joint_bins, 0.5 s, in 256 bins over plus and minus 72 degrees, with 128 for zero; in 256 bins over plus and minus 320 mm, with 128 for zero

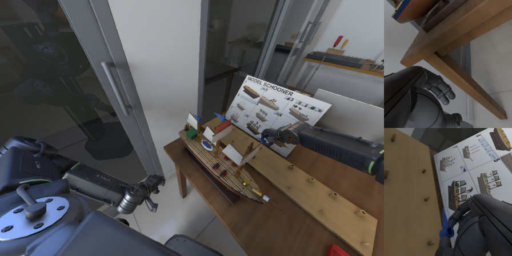R joints 91 34 -115 73 79 -31 30, 659 -167 803, 1 1 -100, 93 36 1, 4, tips 15 26 90, 16 48 91, 5 37 54, -8 35 49, -18 34 44. L joints 55 75 -122 134 -21 -61 109, 305 262 682, 9 0 -100, -100 0 -9, 21, tips 13 -23 105, 19 -57 105, 5 -56 105, -8 -34 55, -18 -32 50. Torso joints 643. Base. Camera 131 30 1317, 67 26 -69, 35 -94 0

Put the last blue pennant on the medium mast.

153 140 130 169 119 106 155 0 128 128 128 128 128 128 128 128 128 128 128 128 128 128 128 128 128 128 128 128 128 128 67 128 128 128 128 128 128 128 128 128 128 128 128 128 128 128 128 128 128 128
